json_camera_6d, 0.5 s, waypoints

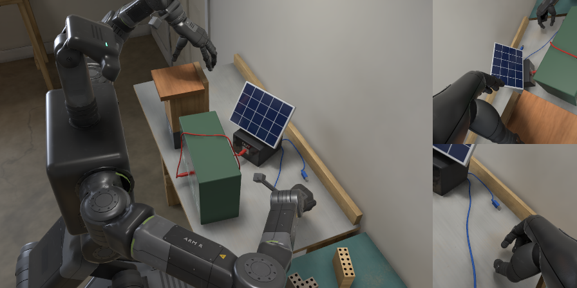R 215 187 1213, -10 55 83, 70 -55 45, 12, tips 15 28 124, 15 66 126, 6 44 74, -10 40 66, -22 39 59. L -73 -252 1269, -8 66 75, -97 -24 10, 96, tips 15 12 123, 21 -106 124, 4 -106 125, -13 -107 122, -28 -104 102. Base. Camera 1049, 0 -71 -71
{"right": {"position": [0.215, 0.187, 1.213], "rotation": [-0.710, -0.621, 0.333, 0.698, -0.555, 0.453], "gripper": 0.012, "thumb": [0.015, 0.028, 0.124], "index": [0.015, 0.066, 0.126], "middle": [0.006, 0.044, 0.074], "ring": [-0.010, 0.040, 0.066], "little": [-0.022, 0.039, 0.059]}, "left": {"position": [-0.073, -0.252, 1.269], "rotation": [-0.247, 0.712, -0.657, -0.966, -0.238, 0.104], "gripper": 0.096, "thumb": [0.015, 0.012, 0.123], "index": [0.021, -0.106, 0.124], "middle": [0.004, -0.106, 0.125], "ring": [-0.013, -0.107, 0.122], "little": [-0.028, -0.104, 0.102]}, "base": [0.000, 0.000, 0.000]}

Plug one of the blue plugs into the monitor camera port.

{"right": {"position": [0.284, 0.086, 1.321], "rotation": [-0.283, -0.806, 0.520, 0.959, -0.255, 0.127], "gripper": 0.012, "thumb": [0.015, 0.028, 0.124], "index": [0.015, 0.066, 0.126], "middle": [0.006, 0.044, 0.074], "ring": [-0.010, 0.041, 0.065], "little": [-0.022, 0.039, 0.059]}, "left": {"position": [-0.073, -0.252, 1.269], "rotation": [-0.247, 0.712, -0.658, -0.965, -0.239, 0.104], "gripper": 0.096, "thumb": [0.015, 0.012, 0.123], "index": [0.021, -0.106, 0.124], "middle": [0.004, -0.106, 0.125], "ring": [-0.013, -0.107, 0.122], "little": [-0.028, -0.104, 0.102]}, "base": [0.000, 0.000, 0.000]}
